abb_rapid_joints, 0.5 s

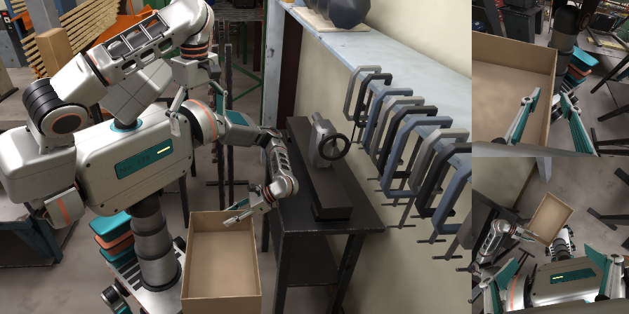R joints 150 -5 -94 58 -89 144 -164, 337 60 1439, 0 0 -100, 0 -100 0, 144. L joints 36 61 -50 117 -96 108 58, 279 213 939, -58 -58 -58, -70 71 0, 49. Torso joints 329. Camera 887 -395 1821, -56 60 -57, 74 68 -1
T_ROB_R: MoveAbsJ [150.1,-4.9,-94.1,58.4,-88.8,144.2,-164.3], vmax, fine, tool0;
T_ROB_R: g_MoveTo 143.9;
T_ROB_L: MoveAbsJ [35.7,60.5,-50.5,117.4,-95.6,108.0,58.0], vmax, fine, tool0;
T_ROB_L: g_MoveTo 48.7;
Set_torso [329.4];

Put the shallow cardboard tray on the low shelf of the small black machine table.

T_ROB_L: MoveAbsJ [35.7,60.6,-50.5,117.5,-95.6,107.9,58.1], vmax, fine, tool0;
T_ROB_L: g_MoveTo 10.5;
